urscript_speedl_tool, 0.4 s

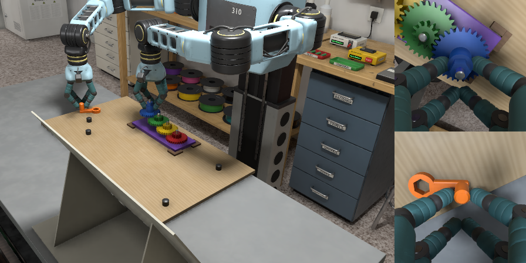R -353 566 1187, 0 100 0, -97 0 -26, 13, tips 19 -13 131, 19 17 131, -19 8 132, -19 -6 132. L -115 524 1109, 2 100 0, -97 2 25, 18, tips 19 17 131, 19 -18 130, -19 -6 131, -19 5 132. Base. Camera 608, 2 49 87, 100 -4 0

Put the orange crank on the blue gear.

speedl(in_tool([0.000, 0.000, 0.000, 0.00, 0.00, 0.00]), a=5) # right
rq_move(255) # right
set_thumb([0.000, 0.012, -0.003]) # right
set_index([0.000, -0.011, -0.003]) # right
set_middle([0.000, -0.005, -0.005]) # right
set_ring([0.000, 0.015, -0.006]) # right
speedl(in_tool([0.000, 0.000, 0.001, 0.00, 0.00, 0.00]), a=5) # left
rq_move(177) # left
set_thumb([0.000, 0.035, 0.001]) # left
set_index([0.000, -0.040, 0.003]) # left
set_middle([0.000, -0.050, 0.005]) # left
set_ring([0.000, 0.052, 0.005]) # left
set_base([0.000, 0.000, 0.000])
